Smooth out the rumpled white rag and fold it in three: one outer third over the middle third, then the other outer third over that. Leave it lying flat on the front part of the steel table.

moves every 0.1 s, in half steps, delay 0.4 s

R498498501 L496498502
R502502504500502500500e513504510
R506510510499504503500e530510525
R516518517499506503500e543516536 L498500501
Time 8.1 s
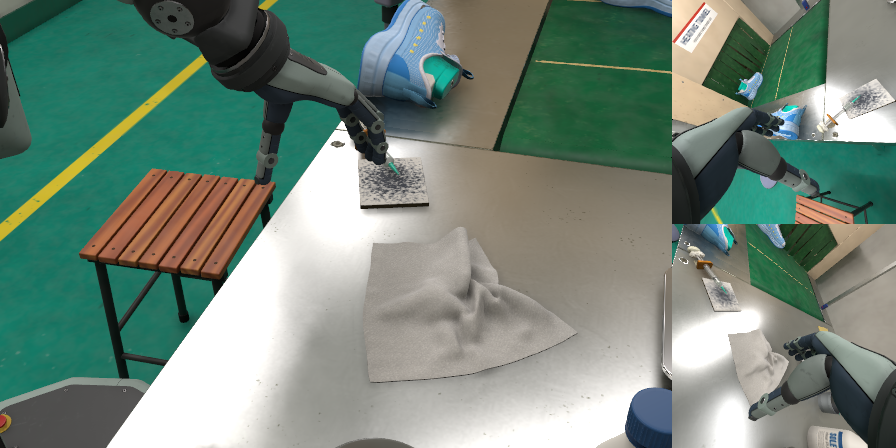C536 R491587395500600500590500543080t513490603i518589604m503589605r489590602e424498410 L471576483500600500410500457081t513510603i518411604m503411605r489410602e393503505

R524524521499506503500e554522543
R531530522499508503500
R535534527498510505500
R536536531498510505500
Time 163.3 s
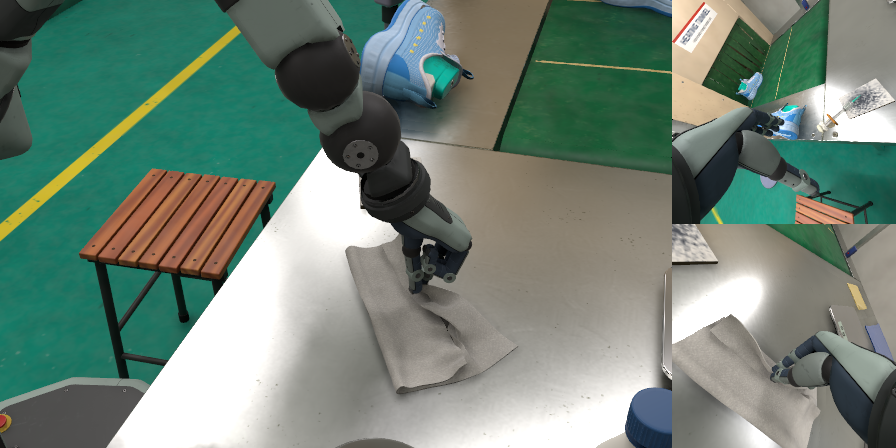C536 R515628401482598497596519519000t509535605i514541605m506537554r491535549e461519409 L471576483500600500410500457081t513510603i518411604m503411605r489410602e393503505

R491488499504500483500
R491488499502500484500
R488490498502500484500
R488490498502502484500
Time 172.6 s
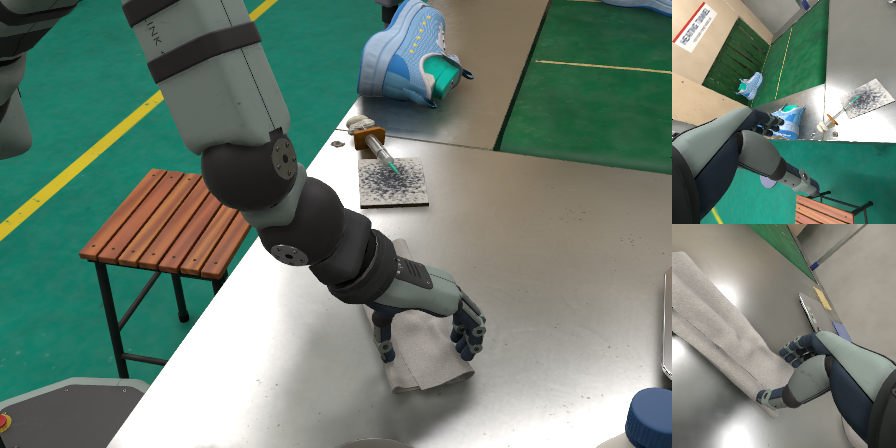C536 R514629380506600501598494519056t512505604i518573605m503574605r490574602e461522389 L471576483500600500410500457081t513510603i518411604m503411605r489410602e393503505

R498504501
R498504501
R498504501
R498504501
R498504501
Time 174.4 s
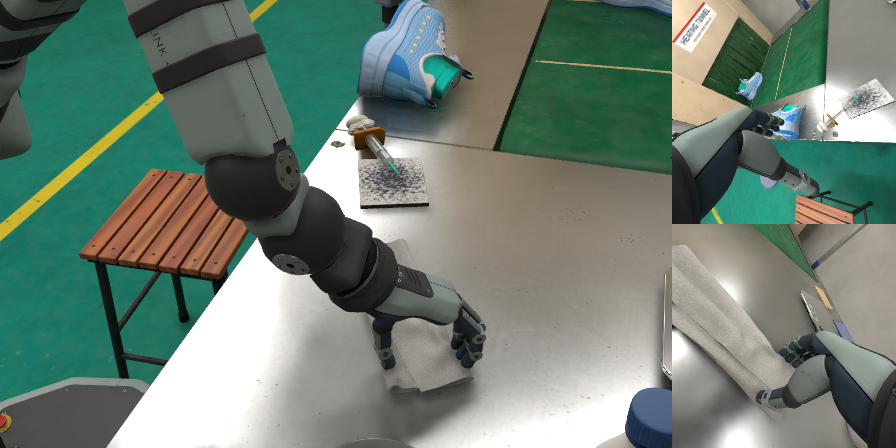C536 R514632379506600501598494519056t513505604i518573605m503574605r490574602e462524388 L471576483500600500410500457081t513510603i518411604m503411605r489410602e393503505

hold
R496500500t500504500i500497500m500497500r500497500
R494500500t500506500i500495500m500495500r500495500
R493500499i500495500m500495500r500495500
R493500499t500501500i500499500m500499500r500495500
R494500500t500506500i500497500m500499500r500494500
R494500500t500508500i500496500m500498500
R493500499
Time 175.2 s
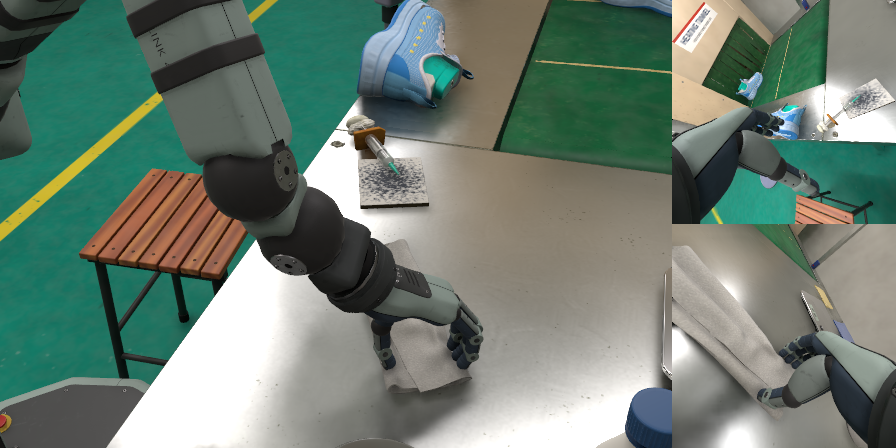C536 R513632379506600500598494519050t513508604i518570605m503571605r490571602e462524388 L471576483500600500410500457081t513510603i518411604m503411605r489410602e393503505

R496500500t501507500i500496500m500497500r500497500
Ri500497500m500497500r500496500
Rt500502500m500497500r500496500
Ri500498500m500497500r500496500
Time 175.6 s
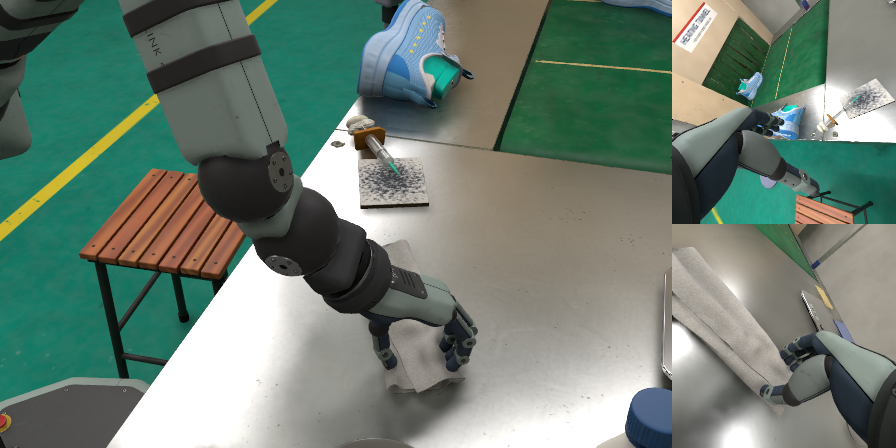C536 R513632379506600500598494519041t513514604i518567605m503568605r490565602e462524388 L471576483500600500410500457081t513510603i518411604m503411605r489410602e393503505

Ri500498500r500497500
Rm500498500
Rr500498500
hold
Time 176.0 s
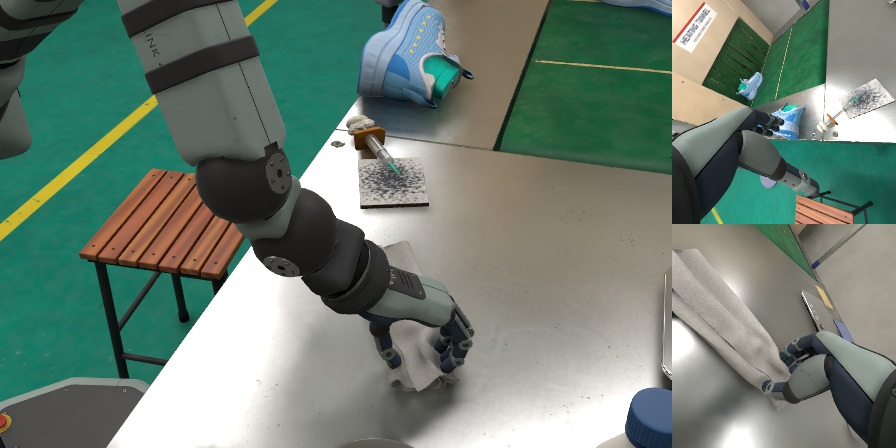C536 R512632379506600501598494519034t513518604i518563605m503565605r490561602e462524388 L471576483500600500410500457081t513510603i518411604m503411605r489410602e393503505

R498500501500500500500m500499500
R498500501501500502500r500499500
R498502501
R498502501501500502500i500499500
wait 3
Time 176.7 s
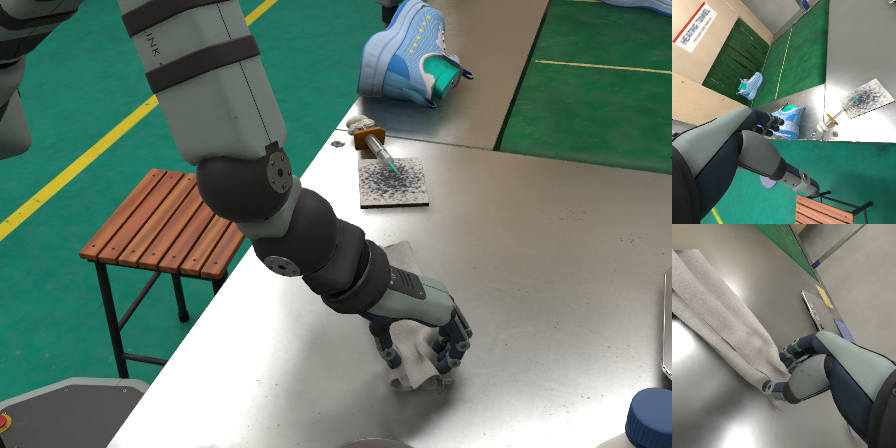C536 R512632379505600501598495519031t513518604i518562605m503562605r490557602e462524388 L471576483500600500410500457081t513510603i518411604m503411605r489410602e393503505

R500500500t500497500i500503500m500502500r500503501
R503500501t500491500i500508500m500507500r500511501
R503500503t500488500i500512500m500511500r500514500
R503500501t500488500i500510500m500510500r500511500
R503500501t500490500r500509499
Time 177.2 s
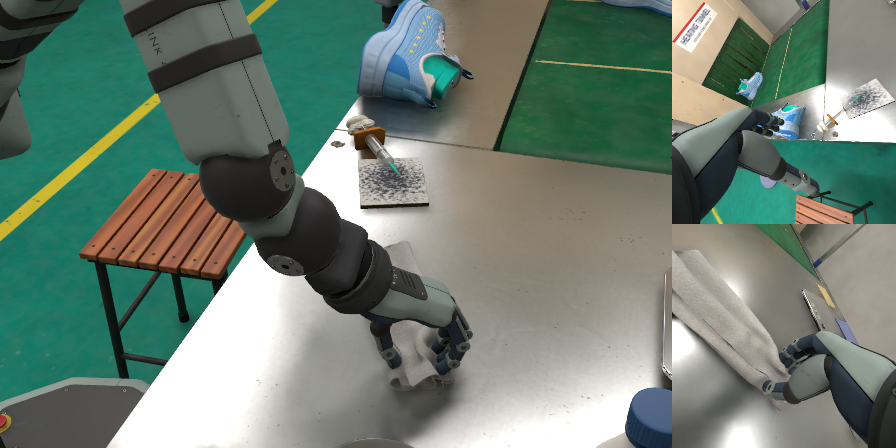C536 R512632379504600501598496519031t513518604i518561605m503562605r490557602e462524388 L471576483500600500410500457081t513510603i518411604m503411605r489410602e393503505

R503500501t500492500
R503500501
R503500501
R501500502
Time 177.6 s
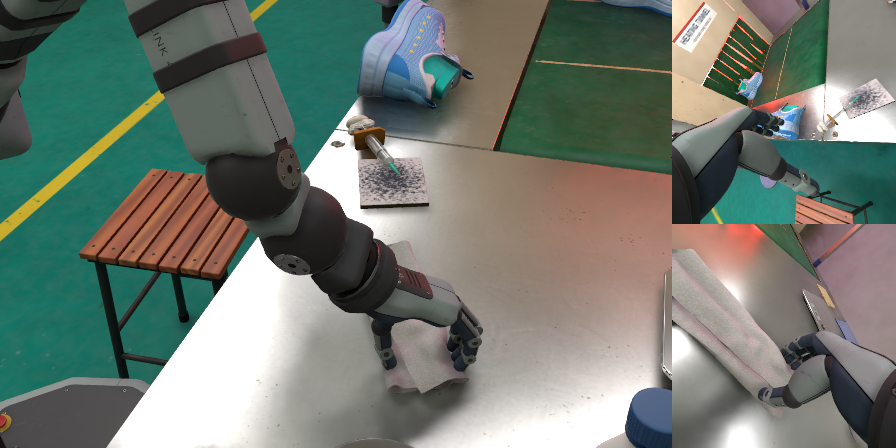C536 R514632379504600501598496519053t512507604i518573605m503573605r490570603e462524388 L471576483500600500410500457081t513510603i518411604m503411605r489410602e393503505

Rt501500500
R498502501
Rt501502500
hold
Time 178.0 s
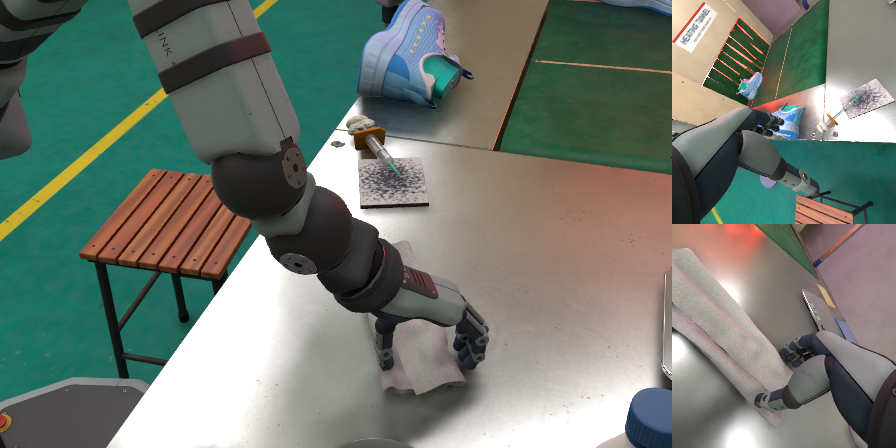C536 R515632380504600501598496519060t512501604i518574605m503574605r490575602e462524388 L471576483500600500410500457081t513510603i518411604m503411605r489410602e393503505

Rt501503501
R498498501500500500500t501504501
R498494501
R500488500t500504500
R501484502
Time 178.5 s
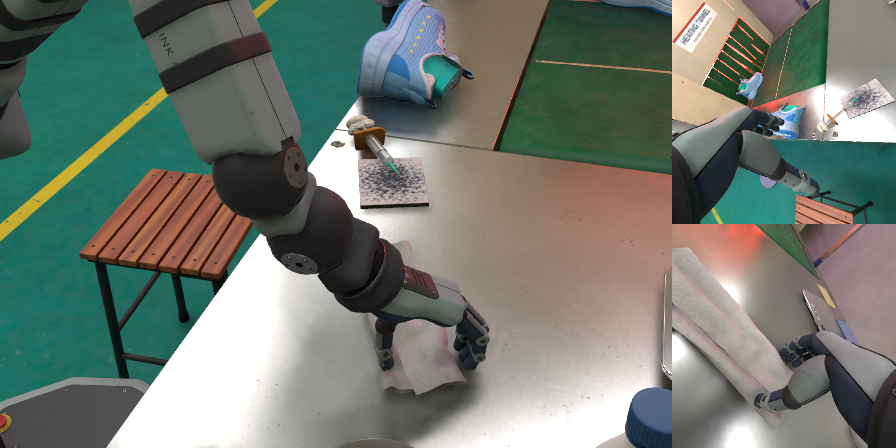C536 R515632380503600501598496519060t513501604i518574605m503574605r490575602e463524389 L471576483500600500410500457081t513510603i518411604m503411605r489410602e393503505

R499482503t499500500
R498488501499500498500
R498494501t500499500
hold
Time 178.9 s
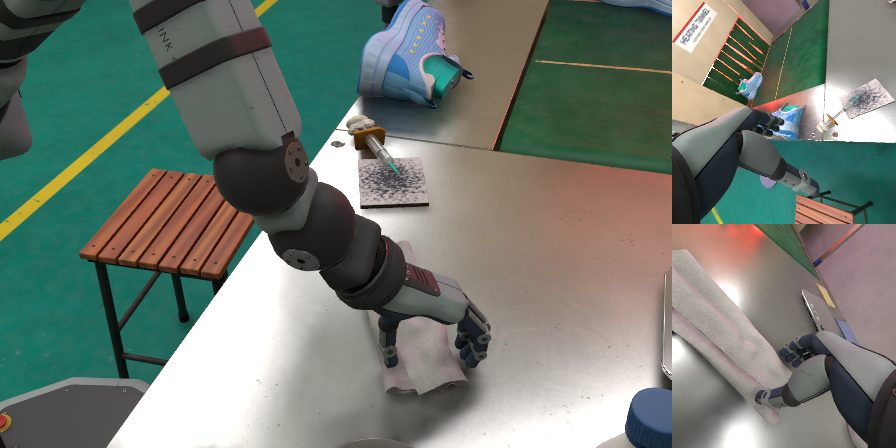C536 R515631379503600501598497519056t513505605i518574605m503574605r490575602e462524389 L471576483500600500410500457081t513510603i518411604m503411605r489410602e393503505

hold
R496496502t500501500i500497500m500497500r500497500
R493496503t500504500i500495500m500495500r500495500
R491494504m500495500r500495500
R489494505t500504500i500495500m500495500r500495500
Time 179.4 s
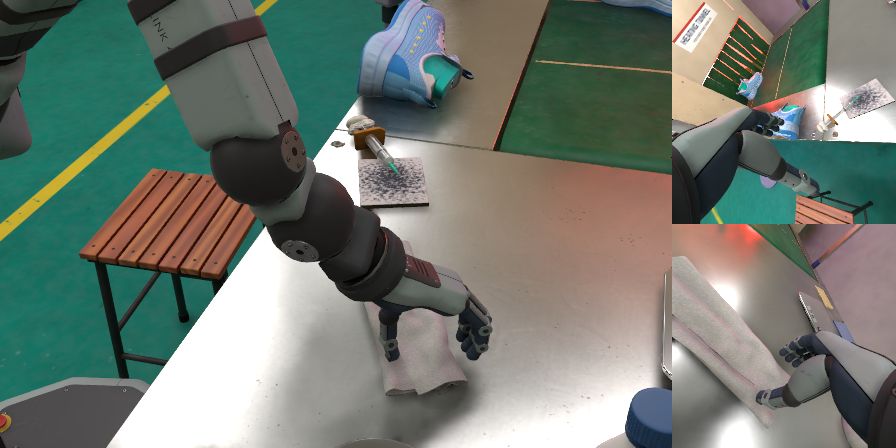C536 R515629380504600501598496519056t513505605i518574605m503574605r490575602e461522390 L471576483500600500410500457081t513510603i518411604m503411605r489410602e393503505

R489494505t500504500
R490494502499498503500
R492494501t500504500i500498500
R493494503500500500500t501513498i500492499m500495499
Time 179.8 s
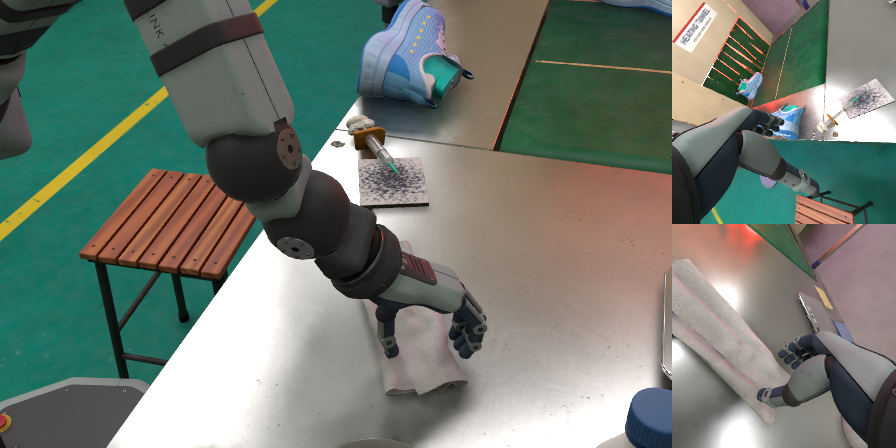C536 R514628380504600501598496519049t513508605i518569605m503570605r490570602e461522390 L471576483500600500410500457081t513510603i518411604m503411605r489410602e393503505

Rt500500499i500499500m500499500
Rt500498500i500502500
hold
Rm500501500
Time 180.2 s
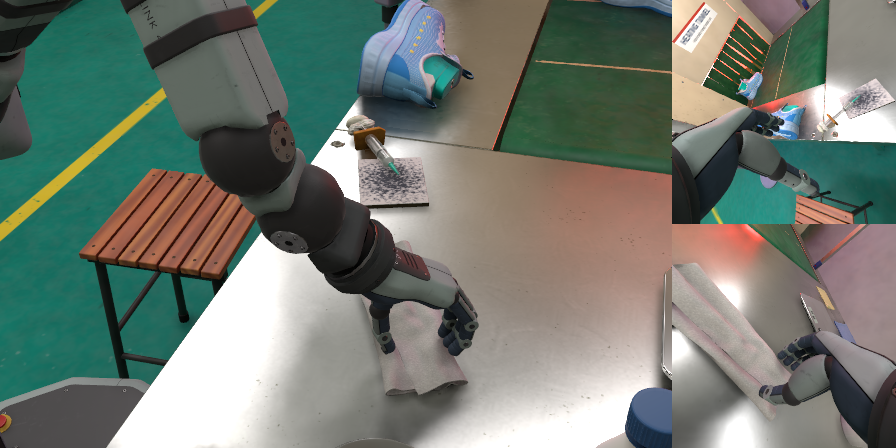C536 R512627380503600500598497520042t513512605i518566605m503567605r490567602e460520391 L471576483500600500410500457081t513510603i518411604m503411605r489410602e393503505

hold
R496502500
R496506500
R496508500
R497506499499500503500
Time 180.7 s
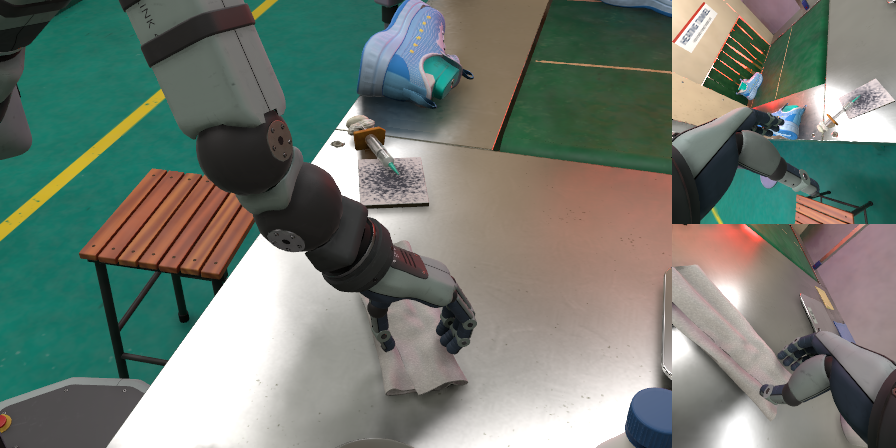C536 R512627381503600501598497519041t513512604i518566605m503566605r490567602e459520391 L471576483500600500410500457081t513510603i518411604m503411605r489410602e393503505

R497504499
R498504501
hold
hold
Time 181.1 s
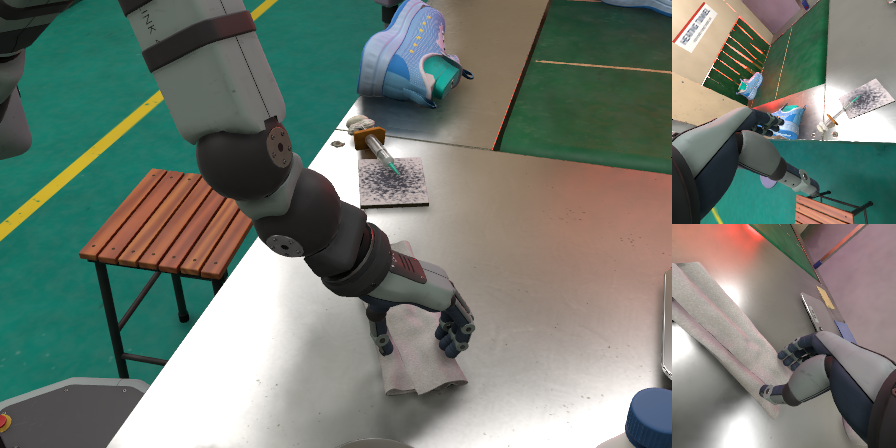C536 R512629380503600501598497519042t513512604i518566605m503566605r490567602e460521390 L471576483500600500410500457081t513510603i518411604m503411605r489410602e393503505

hold
R497498499
R498502501
R498504501
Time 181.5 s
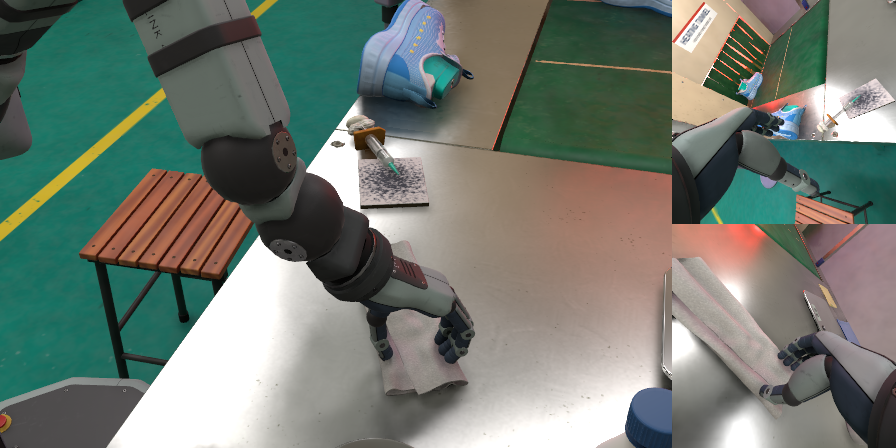C536 R512630380502600500598498519042t513512604i518566605m503566605r490567602e461522390 L471576483500600500410500457081t513510603i518411604m503411605r489410602e393503505

R498506501
R498506501
R496506502
R496504502
R494506500m500501500
R498498501
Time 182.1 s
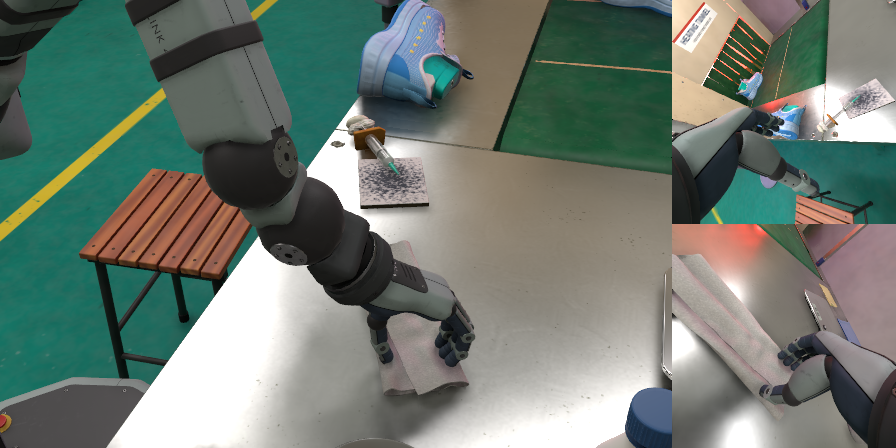C536 R512631380502600500598498519042t513512604i518567605m503566605r490567602e461523390 L471576483500600500410500457081t513510603i518411604m503411605r489410602e393503505

hold
R498498501
hold
hold
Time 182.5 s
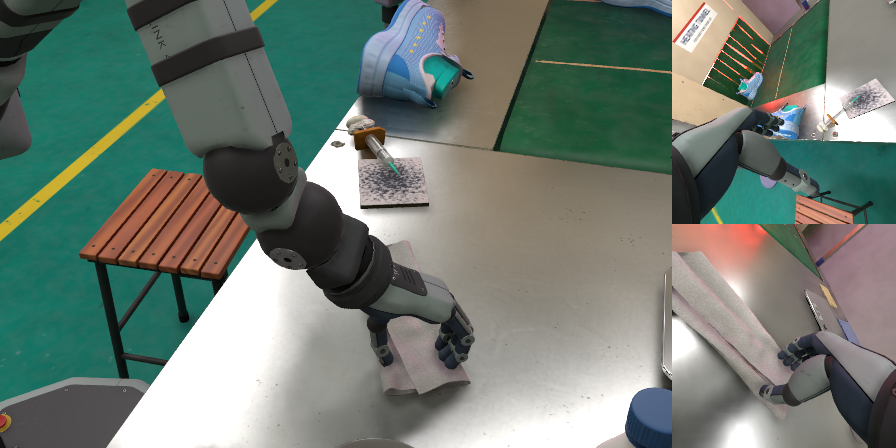C536 R512632380502600500598498519042t513512604i518567605m503566605r490567602e462523389 L471576483500600500410500457081t513510603i518411604m503411605r489410602e393503505

hold
R496500500
hold
R496502502
hold
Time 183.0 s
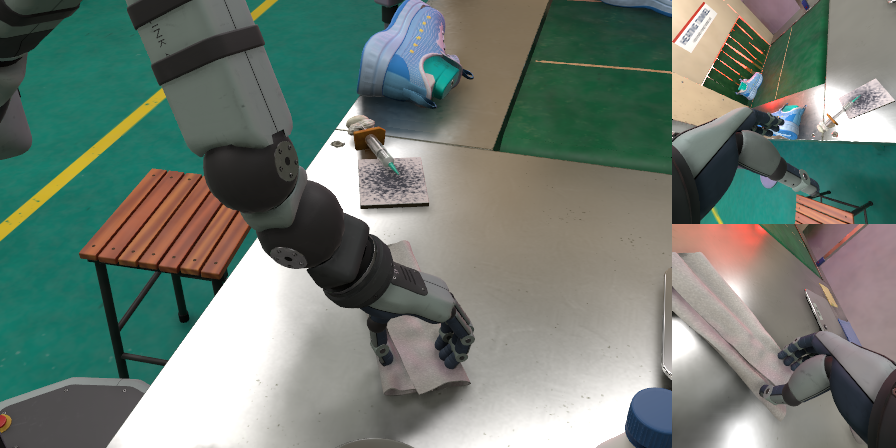C536 R512632380502600500598498519042t513512604i518567605m503567605r490567602e462523390 L471576483500600500410500457081t513510603i518411604m503411605r489410602e393503505

R498502501
hold
Ri500499500m500500501
Rt500501500
hold
Rt500497500i500503500m500504500r500503500
R498502501i500504500
R501502502t500496500i500505500m500505500
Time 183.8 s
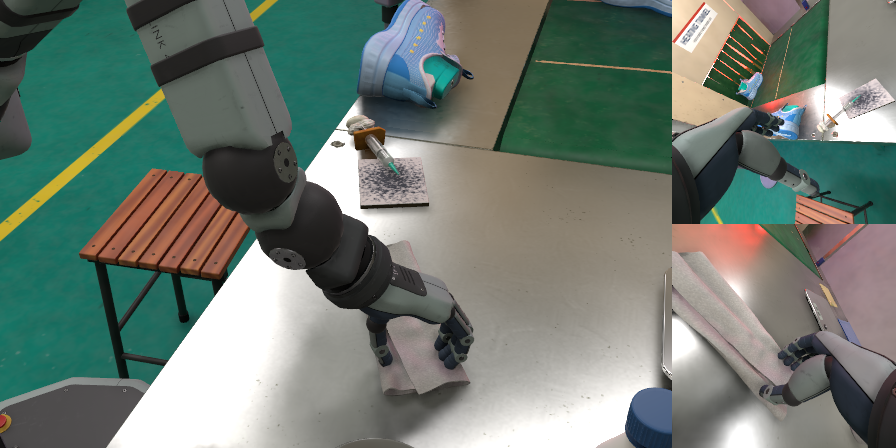C536 R512632380502600500598498519042t513512604i518567605m503567605r490567602e462523389 L471576483500600500410500457081t513510603i518411604m503411605r489410602e393503505

R503502501
Rt500497500m500503501
Rt500497500m500503501
R498502501
hold
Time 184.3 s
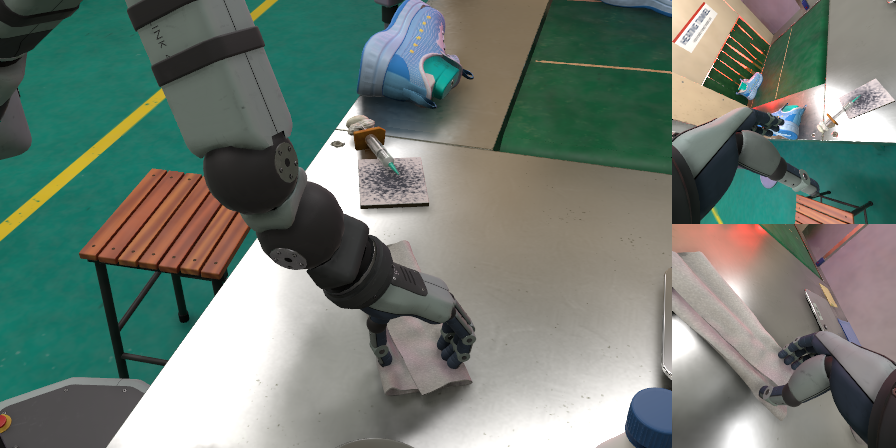C536 R512632380502600500598498519046t513510604i518569605m503569605r490570602e462523390 L471576483500600500410500457081t513510603i518411604m503411605r489410602e393503505

hold
Rt500499500
Rt500501500
R498496501500500500500i500499500
R498490501t500502500
R499482503
R497474503t500501500m500499500
R495468504m500498499
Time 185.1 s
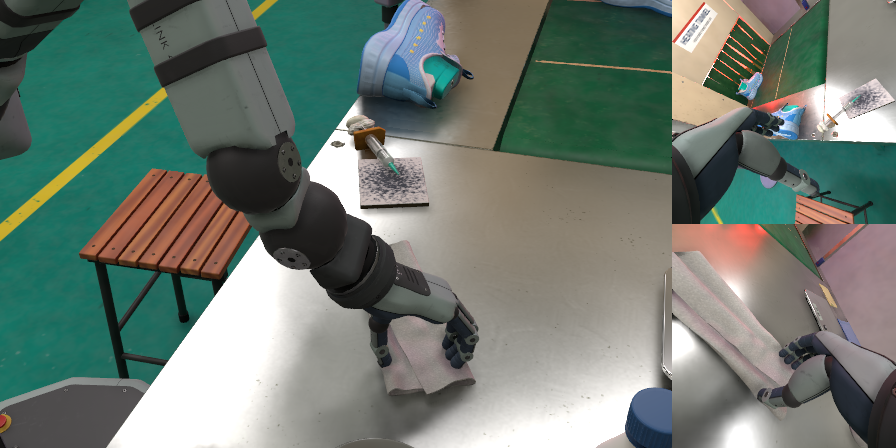C536 R513632380502600500598498519050t513507604i518571605m503570605r490570602e462524390 L471576483500600500410500457081t513510603i518411604m503411605r489410602e393503505

R494464502
R493464505502500499500
R491468510
R492470512
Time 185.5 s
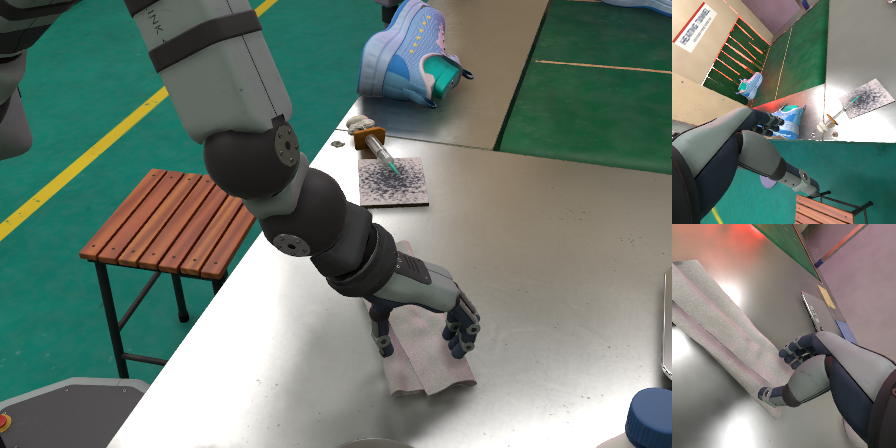C536 R513628380502600500598498519049t513509604i518570605m503572606r490570602e460521391 L471576483500600500410500457081t513510603i518411604m503411605r489410602e393503505

R494474511499500498500
R494482507
hold
hold
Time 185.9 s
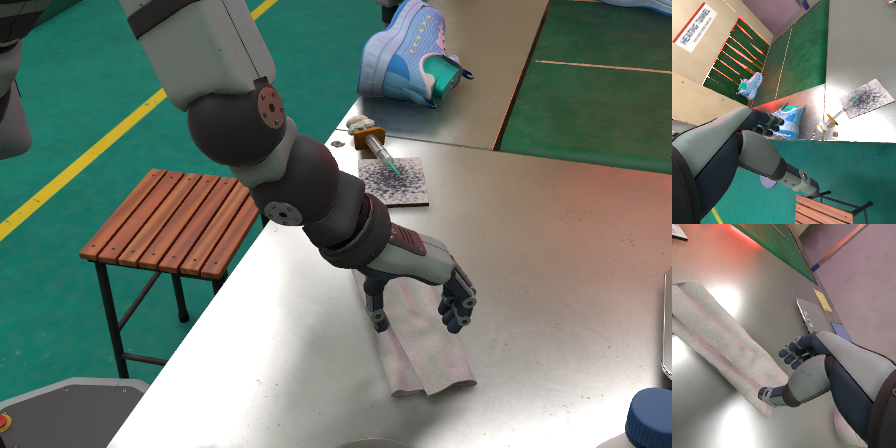C536 R512621382502600501598498519049t513509604i518570605m503570605r490570602e456516393 L471576483500600500410500457081t513510603i518411604m503411605r489410602e393503505

R498498501
hold
R496498506t500503500i500497500m500497500r500497500
R495500513t500507500i500493500m500494500r500493500
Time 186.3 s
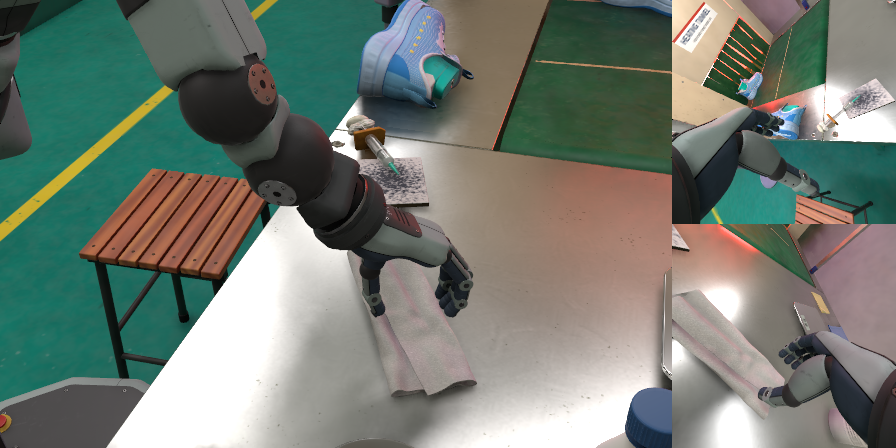C536 R511618383503600501598497519049t513509604i518570605m503570605r490570602e454514395 L471576483500600500410500457081t513510603i518411604m503411605r489410602e393503505

R496500521t500510500i500490500m500490500r500490500
R494500528
R493500531t500507499m500498500r500495500
R492500533t500499500i500499500m500500501r500499500
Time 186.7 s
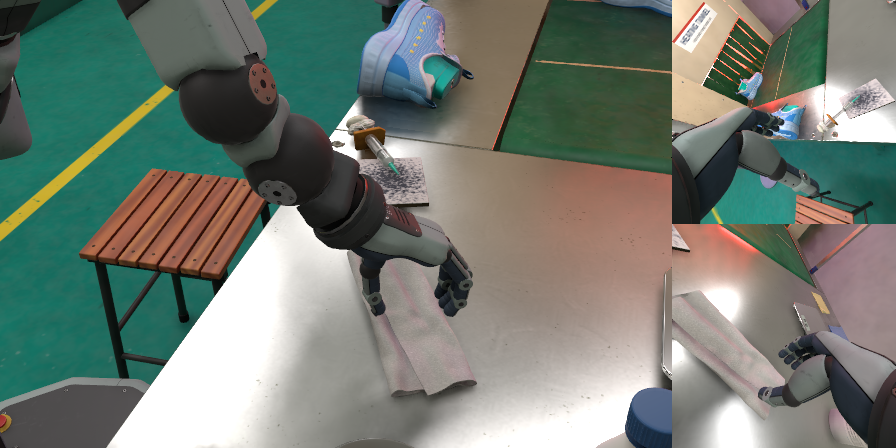C536 R511618384503600501598497519046t513510604i518569605m503569605r490569602e454514395 L471576483500600500410500457081t513510603i518411604m503411605r489410602e393503505

R492500538t500501500i500497500m500497500r500497500
R491502542501500502500t500502500i500498500m500499500
R490502545t501516496i500491498m500495498
R493504546t500501500i500499500m500498500
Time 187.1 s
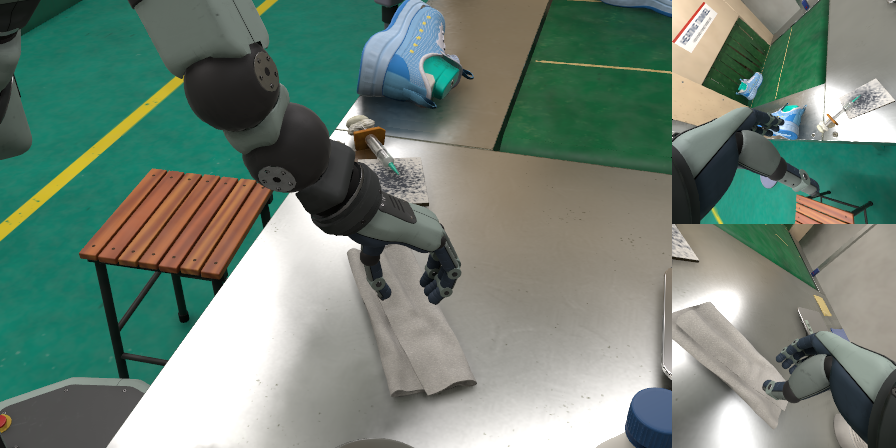C536 R510619390503600501598497519028t513519604i517560605m503561605r490560602e454513399 L471576483500600500410500457081t513510603i518411604m503411605r489410602e393503505

R496506547t500503500i500498500m500498500
R498506548498500501500t501510497i500493498m500496499
R500508548t500497501i500502500m500500501
R500512548i500503501m500501501
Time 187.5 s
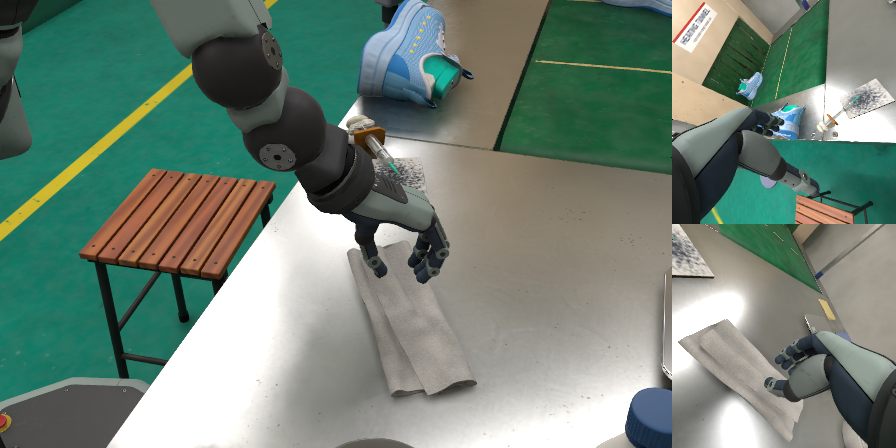C536 R509619399502600501598498519018t513526603i517555604m503558604r490557602e453512405 L471576483500600500410500457081t513510603i518411604m503411605r489410602e393503505

R500514543m500502501
R500516532
R499518524501500502500
R498520516
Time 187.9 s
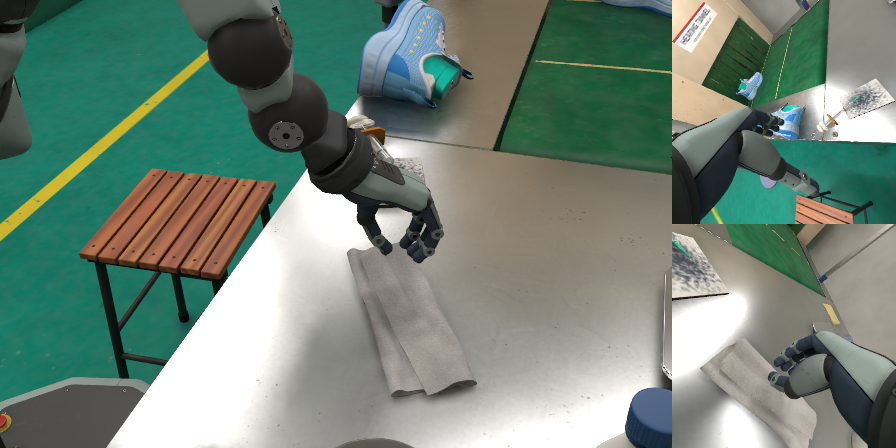C536 R509621409502600500598498519013t513528603i518553604m503556605r490557602e454513414 L471576483500600500410500457081t513510603i518411604m503411605r489410602e393503505

R496518510
R496518506
R494514502
R496508502
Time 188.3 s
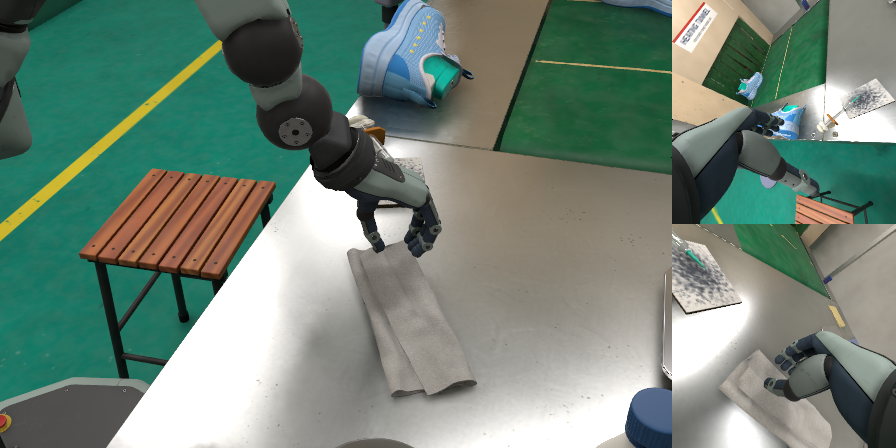C536 R509626415501600500598499519022t513522604i518557606m503557605r490557602e456515420 L471576483500600500410500457081t513510603i518411604m503411605r489410602e393503505

hold
hold
hold
R498500501
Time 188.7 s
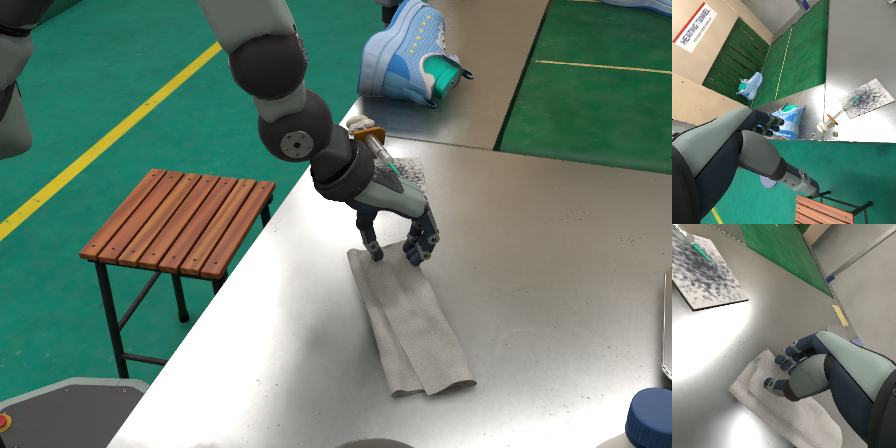C536 R509629416500600501598499519023t513522605i518557606m503557605r490557602e458518421 L471576483500600500410500457081t513510603i518411604m503411605r489410602e393503504

R498504501
R496506502
R496506502
R496504502
R498504501
R498506501
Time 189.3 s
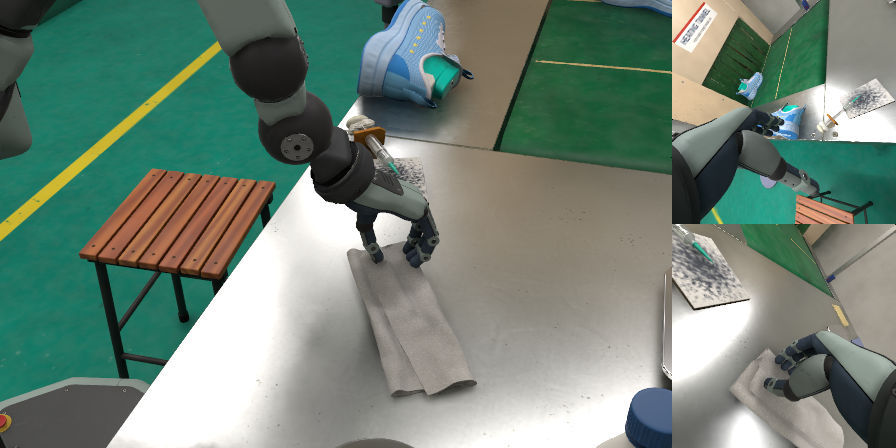C536 R509630417501600501598499519023t513522605i518557606m503557605r490557602e459519421 L471576483500600500410500457081t513510603i518411604m503411605r489410602e393503505

R498508501
R498498501i500501500
hold
hold
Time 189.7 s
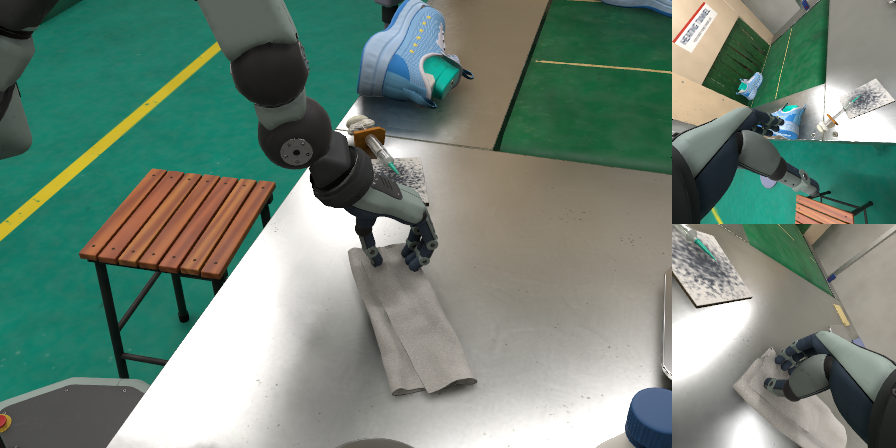C536 R509631417501600501598499519022t513522605i518557605m503557605r490557602e460520421 L471576483500600500410500457081t513510603i518411604m503411605r489410602e393503505

Ri500501500
R496498500
Ri500502500
hold
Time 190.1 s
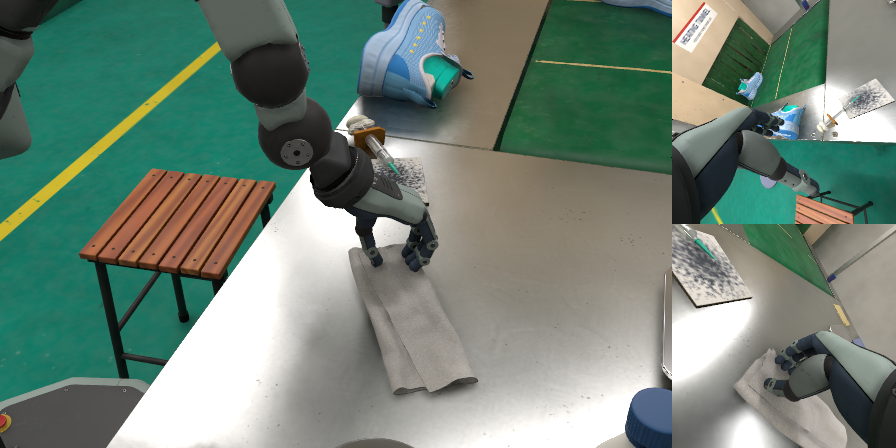C536 R509631417501600501598499519022t513521605i517556605m503557605r490557602e460520421 L471576483500600500410500457081t513510603i518411604m503411605r489410602e393503504

R498500501
R496502502
hold
Ri501500501
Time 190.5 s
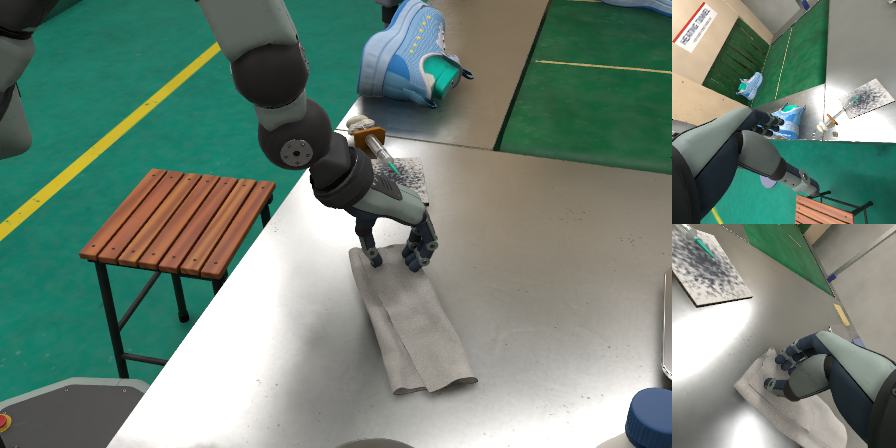C536 R509631417501600501598499519023t513522604i517558605m503557605r490557602e460520421 L471576483500600500410500457081t513510603i518411604m503411605r489410602e393503505

R498502501
hold
hold
Ri500501500
Rt500497500i500503500m500503500r500502500
R496502500i500504500
R494502500
Rt499497500i500504500m499502500
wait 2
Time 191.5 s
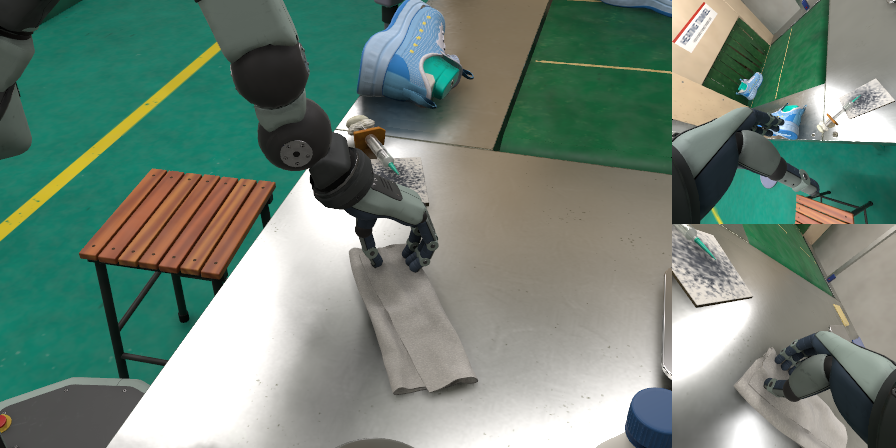C536 R509632417501600501598499519024t513521604i518557605m504558605r490558602e460520421 L471576483500600500410500457081t513510603i518411604m503411605r489410602e393503505

R496502500
Rm500501501
Ri500503501m501502501
Rt501504500i500499500m501499500r500497500
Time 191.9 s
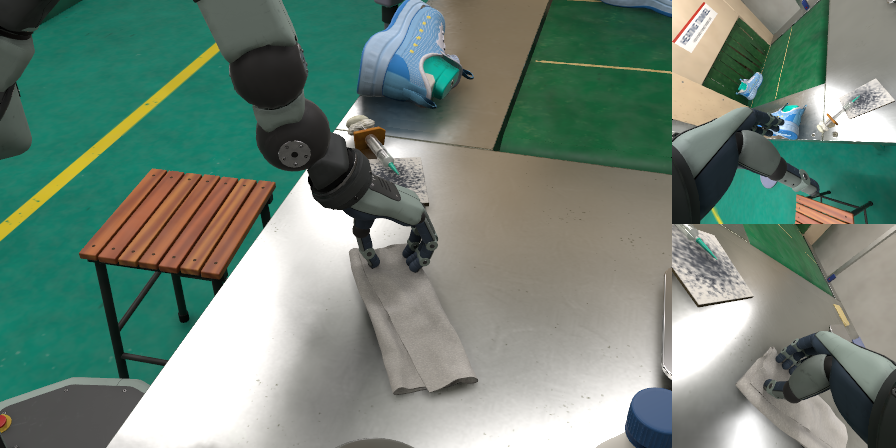C536 R508632417501600501598499519027t512520604i518559605m503560605r490559602e460520421 L471576483500600500410500457081t513510603i518411604m503411605r489410602e393503504

Rt501510498i500495499m500497499r500496500
R498502501t502514497i500492498m500496499
Rt501510498i500494499r500497500
Rt500502500i500498500
Rr500497500
R498496501t499496502m500500501
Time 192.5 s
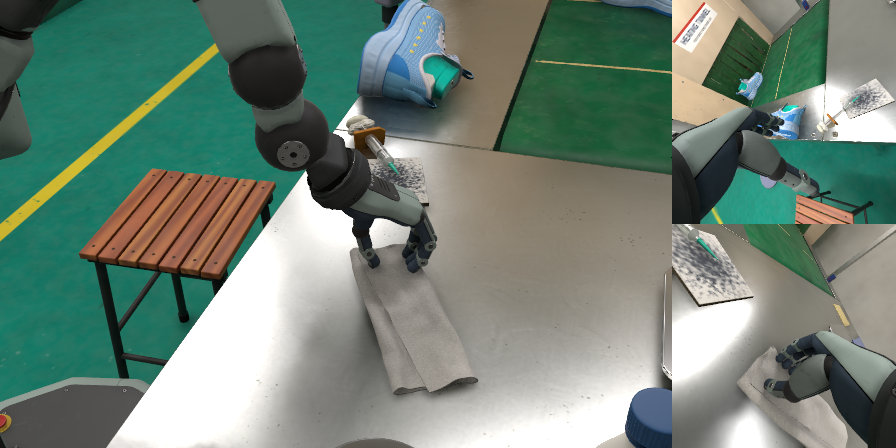C536 R508632417501600501598499519024t513522604i518559605m503559605r490557602e460520421 L471576483500600500410500457081t513510603i518411604m503411605r489410602e393503504

R498490501t499496501i500501501r500498500
R496482500r500498500
R496474500499498498500m500499500r500498500
R496468500t500495501i500502500m500501500r500505500
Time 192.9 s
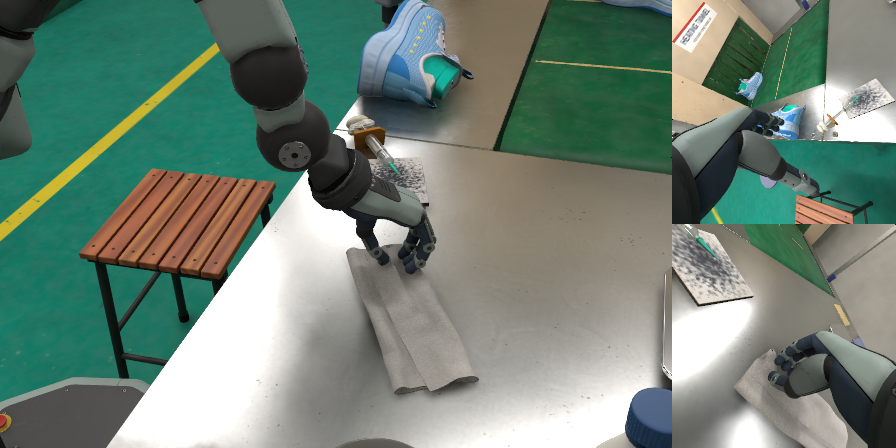C536 R508632417501600501598499519012t514530603i518554604m503556604r490554602e460520421 L471576483500600500410500457081t513510603i518411604m503411605r489410602e393503505

R493464499500496500500t500493501i500504500m500503500r500508500
R498506501500500500500
hold
hold
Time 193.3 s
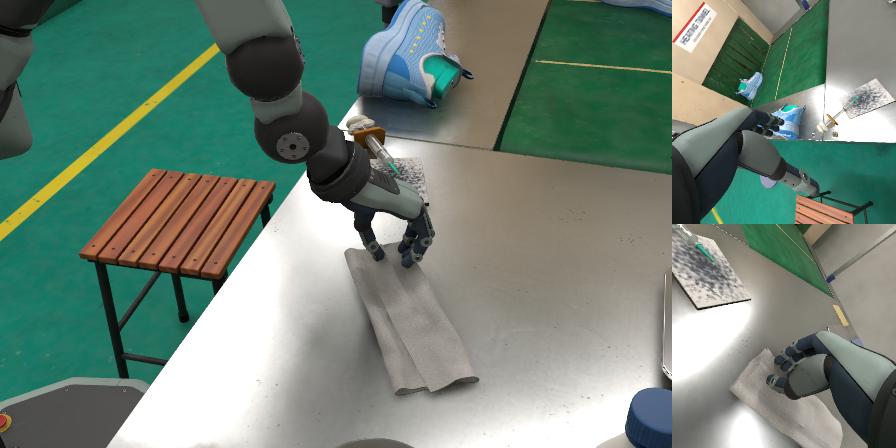C536 R508629417501600500598499520016t513527604i518555605m503556605r490551602e458518421 L471576483500600500410500457081t513510603i518411604m503411605r489410602e393503505

hold
hold
R493498505t500504500i500498500m500498500r500498500
R492500507t500502500i500499500m500501500r500496500
